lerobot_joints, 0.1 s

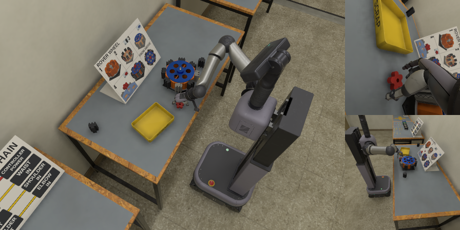R joints 106 34 65 129 -130 -71 81, 425 -1 835, 6 -17 -98, 93 38 0, 50, tips 13 -3 105, 12 82 105, 6 36 62, -8 34 55. Torso joints 685. Base. Camera 86 724 2104, 23 -44 -87, -88 -48 1
{"j1.pos": 105.7, "j2.pos": 33.7, "j3.pos": 65.2, "j4.pos": 129.2, "j5.pos": -130.2, "j6.pos": -70.5, "j7.pos": 81.1, "grip.pos": 62, "thumb_x.pos": 12.8, "thumb_y.pos": -3.2, "thumb_z.pos": 104.9, "index_x.pos": 12.4, "index_y.pos": 81.9, "index_z.pos": 105.4, "middle_x.pos": 5.6, "middle_y.pos": 36.1, "middle_z.pos": 62.5, "ring_x.pos": -8.5, "ring_y.pos": 33.9, "ring_z.pos": 55.3, "t1.pos": 685.4, "forward.pos": 0.0, "left.pos": 0.0, "turn_left.pos": 0.0}

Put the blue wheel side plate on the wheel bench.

{"j1.pos": 111.9, "j2.pos": 38.2, "j3.pos": 68.7, "j4.pos": 130.1, "j5.pos": -121.0, "j6.pos": -69.2, "j7.pos": 75.3, "grip.pos": 68, "thumb_x.pos": 12.9, "thumb_y.pos": -6.6, "thumb_z.pos": 104.7, "index_x.pos": 12.5, "index_y.pos": 85.6, "index_z.pos": 105.5, "middle_x.pos": 5.6, "middle_y.pos": 36.7, "middle_z.pos": 61.9, "ring_x.pos": -8.5, "ring_y.pos": 34.0, "ring_z.pos": 55.2, "t1.pos": 685.4, "forward.pos": 0.0, "left.pos": -0.1, "turn_left.pos": 0.0}
